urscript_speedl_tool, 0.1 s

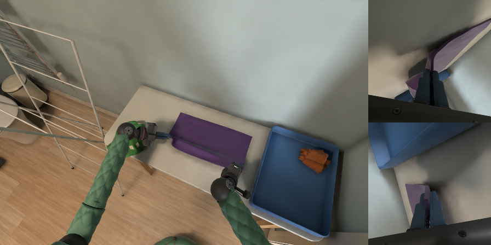R 183 900 251, 49 65 58, -28 75 -60, 4. L -162 904 424, 84 53 9, 33 -64 70, 3. Base. Camera 953, -7 87 49, 100 8 0

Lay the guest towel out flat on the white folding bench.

speedl(in_tool([0.000, 0.000, 0.000, 0.00, 0.00, 0.00]), a=5) # right
rq_move(243) # right
speedl(in_tool([-0.002, -0.009, 0.002, -0.07, 0.06, 0.00]), a=5) # left
rq_move(255) # left
set_base([0.000, 0.000, 0.00])
